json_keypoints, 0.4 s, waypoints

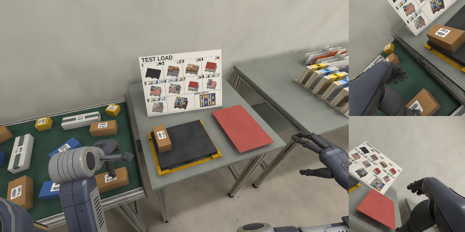R 431 -359 171, 64 30 -71, 64 30 71, 96, tips 15 -12 123, 21 106 124, 4 106 125, -13 107 122, -28 104 102. L 361 249 113, 0 -1 -100, -97 -24 0, 74, tips 15 -2 124, 21 -91 125, 4 -91 125, -13 -92 122, -28 -93 108. Base. Camera 112 9 642, 68 9 -73, 12 -99 0
{"right": {"points": [354.2, -395.0, 256.2, 393.8, -376.4, 130.3, 468.0, -341.4, 212.3], "thumb": [15.0, -12.0, 123.1], "index": [21.1, 105.7, 124.2], "middle": [4.0, 106.2, 125.3], "ring": [-12.5, 106.7, 121.6], "little": [-28.1, 104.4, 102.2]}, "left": {"points": [360.8, 250.4, 233.4, 315.4, 237.5, 113.4, 406.6, 260.3, 113.3], "thumb": [14.8, -2.0, 124.4], "index": [20.7, -91.0, 125.2], "middle": [4.0, -91.1, 124.9], "ring": [-12.8, -91.7, 121.6], "little": [-27.6, -93.2, 107.8]}, "base": [0.0, 0.0, 0.000]}

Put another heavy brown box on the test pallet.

{"right": {"points": [354.0, -394.6, 256.3, 393.7, -376.0, 130.4, 467.9, -341.0, 212.4], "thumb": [14.9, -11.9, 123.1], "index": [21.1, 105.6, 124.3], "middle": [3.9, 106.2, 125.3], "ring": [-12.6, 106.7, 121.6]}, "left": {"points": [337.1, 270.3, 199.6, 294.2, 249.5, 79.9, 379.0, 289.8, 79.3], "thumb": [14.9, -1.3, 124.4], "index": [20.7, -91.2, 125.1], "middle": [4.1, -91.2, 124.9], "ring": [-12.8, -92.2, 121.6], "little": [-27.9, -93.3, 107.4]}, "base": [-0.3, -0.1, 0.000]}
